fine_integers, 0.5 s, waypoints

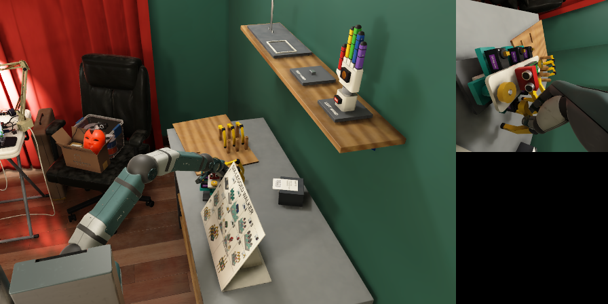R 524 -616 112, -14 -60 -79, 98 -20 -3, 0, tips 16 38 124, 16 58 125, 7 45 63. Base. Camera -826 -222 1258, 78 -22 -58, -27 -96 0
52432,-61615,11240,20389,16851,-7326,0,1556,3784,12416,1583,5824,12472,665,4486,6292,0,0,0

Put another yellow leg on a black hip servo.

52437,-61588,10704,20389,16842,-7371,79,1696,3768,12424,1585,5712,12467,662,4494,6292,-45,0,9
